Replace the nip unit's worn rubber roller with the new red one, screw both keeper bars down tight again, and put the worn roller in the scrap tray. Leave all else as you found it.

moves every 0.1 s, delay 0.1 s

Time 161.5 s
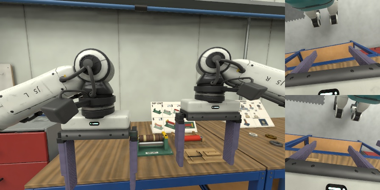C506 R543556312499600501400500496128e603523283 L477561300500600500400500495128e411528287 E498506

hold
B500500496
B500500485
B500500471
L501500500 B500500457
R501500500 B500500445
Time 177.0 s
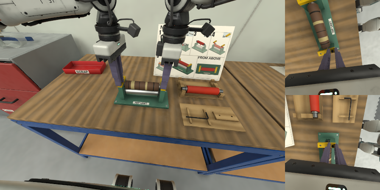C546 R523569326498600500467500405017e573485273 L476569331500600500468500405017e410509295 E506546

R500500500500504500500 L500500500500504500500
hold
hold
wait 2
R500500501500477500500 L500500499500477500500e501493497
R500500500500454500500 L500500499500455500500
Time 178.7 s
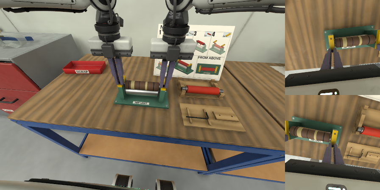C546 R523569327500600499599500513008e583500281 L476569332501600500599499514009e413497289 E506546

R500500500500447500500 L500500500499447500500e507487494
R500500500500447500500 L499500499500447500500
R500500500500447500500 L499500499500447501500
R500500500500447500500e502508503 L499500499500448501500
R500500500500448500500 L499500499500448501500
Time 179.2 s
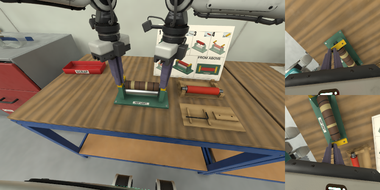C546 R523569327501600500541499591008e584505284 L475569332500600500540500592009e417491286 E506546

R500499500500451500514 L499500499500450501515
R500500500500467500508 L500500499499467501508
R500500500500490500500 L500500500499490500500
R500500500500519500500 L500500499500519500500
R501500500500542500500 L500500499500542500500e495507505
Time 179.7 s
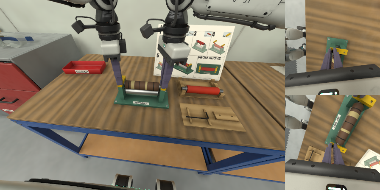C546 R522569327501600501488499599013e585508285 L475568332500600500487500599021e419489284 E506546

R500500500500551500500 L500500500500551500500
R500500500500553500500e497488495 L500500501500553500500
R500500500500553500500 L500500500500553500500
R500500500500553500500 L500500500500553500500
R500500500500553500500 L500500500500553500500
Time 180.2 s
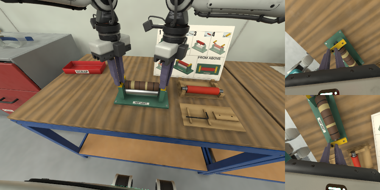C546 R523569327502600499576499565016e584502282 L476568332500600500575500566017e415495288 E506546

R500500500500552500500e496487494 L500500500500553500500
R500500500500552500500 L500500500500553500500
R500500500500553500500 L500500500500553500500e496509504
R500500500500553500500 L500501500500552500500
R500499500500553500500 L501500500500552500500
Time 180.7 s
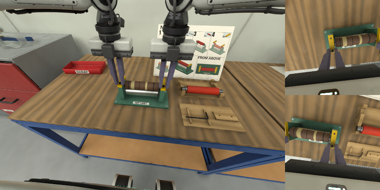C546 R524569327500600498595499470016e581496279 L476569332500600500596500471017e412501291 E506546

R500499500501553500500 L500500500500553500500
R500500500500553500500e491486492 L500500501500553499500e498508504
R500500500500552500500 L500501500499553500500
R500500500500552500500 L500500500500553500500
R500500500500553500500 L500500500500553500500
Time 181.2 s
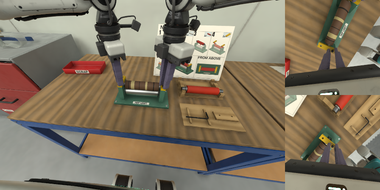C546 R523569326499600499525500403016e576489275 L476569332500600500525500403017e411507294 E506546

R499500500500550500483 L500500500500549500483
R500500500500532500500 L500500500500532500500e500503501
R500500500500514500500 L500500500500514500500
R500500500
L500500500500501500500
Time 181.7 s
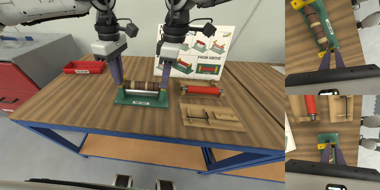C546 R523569326499600500464500407009e573486273 L476568331500600500465500406017e410509295 E506546

R500500501500500500500
hold
hold
hold
R500500501500477500500 L500500500499477500500
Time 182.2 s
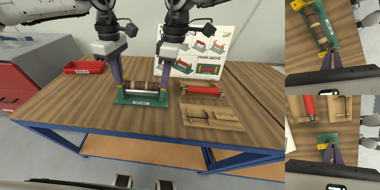C546 R523569326499600500464499407009e573486273 L476568332500600500465500406009e410509295 E506546

R500500501500454500500 L500500500499455500500
R500500501500447500500 L499500500500448500500
R500500501500448501500e510509506 L499500500500447500500e502488495
R500500500500448501500 L499500499500447501500
R499500500501447500500 L500500499500447501500
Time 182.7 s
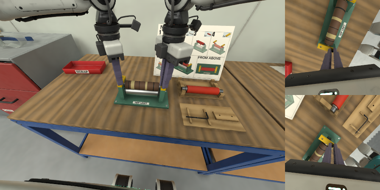C546 R523569326499600498555499416009e578492277 L476569332500600500556500417009e411504293 E506546

R499500500501447500500 L500500499500447501500
R499500500500447500500 L500500499500447500500
R499500500499447501500 L500500499500448500500e504488494
R499500500499447501500 L500500499500448500500
R500500500500448501500 L500500499500447500500
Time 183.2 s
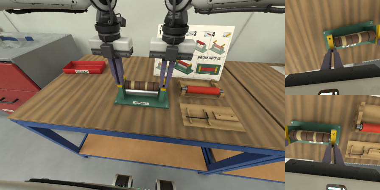C546 R523569327501600498600499503009e582499281 L476568332500600500600500503009e413498290 E506546

R500500500500448500500e505508503 L500500499500447500500
R500500500500447500500 L500500499499447500500
R500500500500447500500 L499500499499447500500e508487493
R500500500500447500500 L500500499500447501500
R500500500500447500500 L500500499500447501500
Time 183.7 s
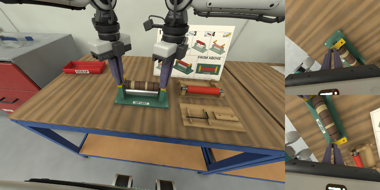C546 R523569327502600500550499587009e584504283 L475568332500600500549500587009e416492286 E506546

R501500500500447500500 L500500500500448500500
R501500500500451500514e503506502 L500500500499451500515
R501500500500468500508 L500500500499468500508
R501500500500490500500 L500500500500490500500
R500500500499518500500 L500500500500518500500
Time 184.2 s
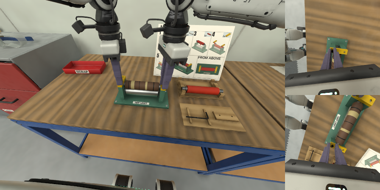C546 R523569327501600501484499599023e585508285 L475568332500600500483500599024e419488284 E506546

R499500500500542500500 L500500500500542500500
R499500500500552500500 L500500500500551500500
R500500499500553500500 L500500500500553500500e494510506
R500500500500553500500 L500500500500553500500
R500500500500552500500e497487494 L500500500500553500500
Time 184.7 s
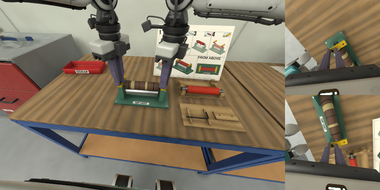C546 R523569327502600499569499573017e584504283 L475568332500600500568500573017e416494288 E506546

R499500500500552500500 L500500500500553500500
R499500500500553500500 L500500500500553500500
R500500500500553500500 L500500500500553500500
R501499500501553500500 L500500500500552499500e495509504
R500500499500553500500 L500500500500552499500
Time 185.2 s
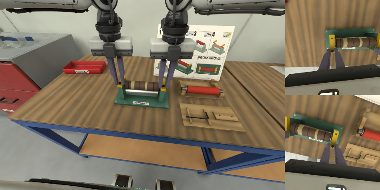C546 R524569327500600499598499480017e582497280 L476569332500600500598500481017e413500291 E506546

R499500500500553500500e493487493 L500500500500553500500
R500500501500553500500 L500500500500553500500
R501500500500553500500 L500500500500553500500
R501500500500552500500 L500500500500553500500
R500500500500552500500 L500500500500553500500e499507503
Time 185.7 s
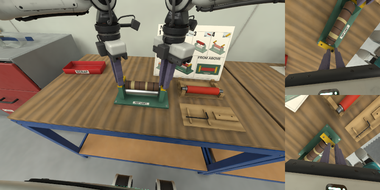C546 R523569326499600499535500406017e578491276 L476569332500600500535500406017e411506294 E506546

R500500500500553500500e487486491 L500500500500552500500
R500500500500550500483 L500500500500549500483
R500499501500532500500 L500500500500533500500
R500500500500514500500 L500501501500514500500
L501500501500504500500
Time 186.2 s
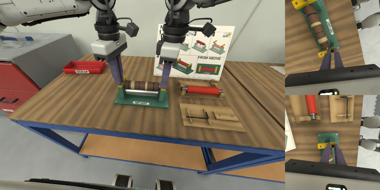C546 R523569326498600500465500406010e573486273 L476568332500600500465500406009e410509295 E506546

hold
hold
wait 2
R500500501500477500500 L501500500500477500500
R500500501500455500500 L501500500500455500500e502491497
R500500501500448500500 L501500500500448500500
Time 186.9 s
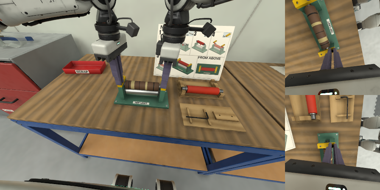C546 R523569326499600500488500401008e575488275 L476568332500600500489500401009e411507294 E506546

R500500501500448500500 L500501500500448500500
R500500501500447500500 L500501500500447500500e502490495
R501500501500447501500 L500501500500447500500
R501500501500447501500 L500500500500447500500
R501500501500448500500 L500500500500447500500
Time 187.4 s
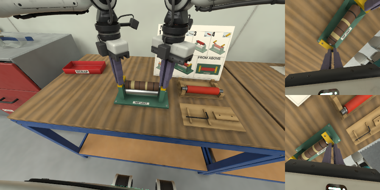C546 R523569326499600498578500437008e581495279 L476568332500600500578500437009e412502292 E506546

R501500500500448500500e505509505 L500500500500447500500e503488494
R501500500500447500500 L500501500500447500500
R500500500500447500500 L500501500500448501500
R500500500500447500500 L500500500500448501500
R500499500500447500500 L500500500500447501500
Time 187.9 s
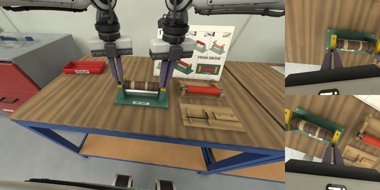C546 R523569327501600499594499533008e583502282 L476568332500600500594500533009e414497289 E506546

R500499500500447500500e504508503 L500500500500447500500e507487493
R500499500500447501500 L500500500500447500500
R501500500500448500500 L500500500500447501500
R501500500500448500500 L500500500500447501500
R500500500500450500514 L500500500500451500514
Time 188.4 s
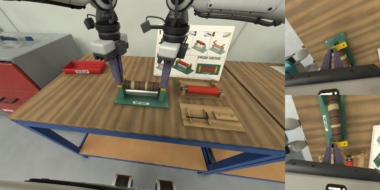C546 R523569327501600500522499598008e585507284 L475568332500600500521500598009e418490285 E506546

R500500501500467500508 L500500500500468500508
R500500501500490500500 L499500500500490501500
R500500501500519500500e498492497 L500500500500518501500
R500499501500542500500 L501500500500542500500
R499499499500551500500 L499500500500551499500e492510506
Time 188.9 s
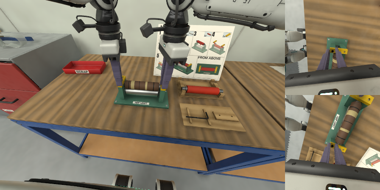C546 R523569328501600501504499600017e585506284 L475568332499600500504500600023e418490286 E506546

R500500499500553500500 L499500500500553500500
R501501499500553500500 L500500500500553500504
R500501500500553500500 L500500500500553500500
R499500500500553500500 L500500500500553500500
R500499500500553500500e496488494 L500501500500553500500
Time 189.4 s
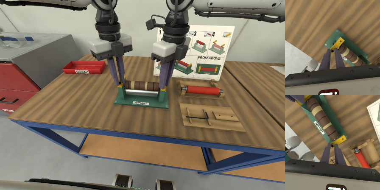C546 R523569327501600499587499549016e583502282 L475568332500600500587500549017e414497289 E506546

R500500500500553500500 L500501500500553500500
R500500500500553500500 L500500500500552500500e496509504
R500500500500553500500 L500500500500552500500
R500500500500553500500 L500500500500553500500
R500500500500552500500e493486492 L500500500499553500500e497509504
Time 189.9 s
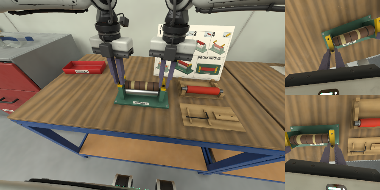C546 R524569327500600499587499451016e581495279 L476568332500600500588500452017e412503292 E506546

R500500500500552500500 L499500500499553500500
R500499500500553500500 L500500500500553500500
R500499500500553500500 L500501500500553500500
R500500500500553500500 L500500500500553500500e498507502
R500501499500549500483 L500500500500549500483
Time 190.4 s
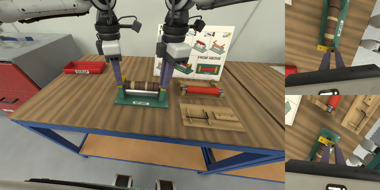C546 R523568326499600500505500400016e576488275 L476568332500600500505500400017e410508294 E506546

R500500500500532500500 L500500500500532500500
R500500500500514500500 L501500500499514500500
R500500500500504500500 L501500500
L500500500500501500500
hold
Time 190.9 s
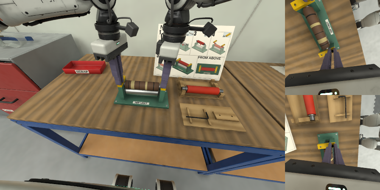C546 R523568326498600500464500407009e574486273 L476568331500600500465500406009e410509295 E506546

hold
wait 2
R500500500500478500500 L500500500500477500500
R500500500500455500500 L500500500500455500500
R500500500500448500500e509510507 L500500500500448500500e501489496
R500500500500447500500 L500500500500447500500
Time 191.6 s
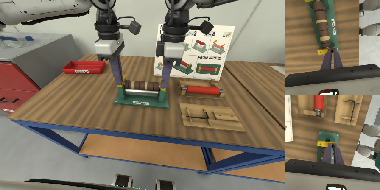C546 R523568326499600500508500400009e577490276 L476568332500600500508500400009e411507294 E506546

R500499500500447500500 L500500500500447500500
R500499500500448500500 L500500500500447501500
R500499500500447500500 L500500500500447501500e504488495
R500500500500447500500 L500500500501447500500
R500500500500448500500 L500500500501447500500
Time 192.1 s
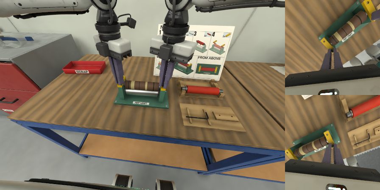C546 R523569326500600499589499454009e581497280 L476568332500600499589500455009e412501291 E506546

R500500500500447500500e505510504 L500500500500448500500
R500500500500447500500 L499500499500448500500e505488494
R500500500499447500500 L499500499500447500500
R500500500499447500500 L499500499500447501500
R501500500500448500500 L499500499499447501500
